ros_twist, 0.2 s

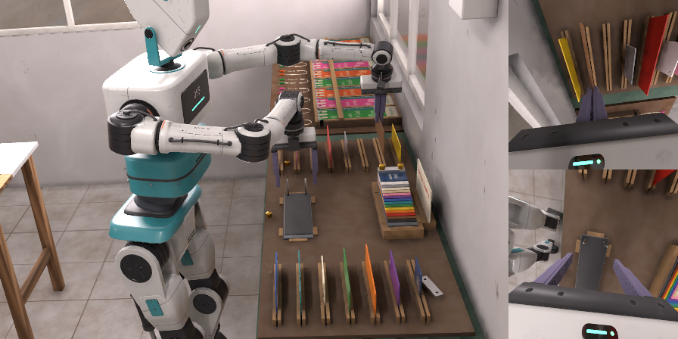R 385 129 94, 2 1 -100, 97 24 2, 100. L 594 507 147, -5 26 -96, -98 -22 0, 2. Base. Camera 783 -1562 1039, -27 85 -46, 96 26 -7

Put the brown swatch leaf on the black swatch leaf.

right_twist: {linear: {x: 0.006, y: -0.043, z: 0.112}, angular: {x: 0.20, y: -0.27, z: 0.35}}
right_gripper: {position: 0.100}
left_twist: {linear: {x: -0.017, y: -0.055, z: 0.161}, angular: {x: -0.07, y: 0.08, z: 0.10}}
left_gripper: {position: 0.000}
cmd_vel: {linear: {x: 0.000, y: 0.000}, angular: {z: 0.00}}
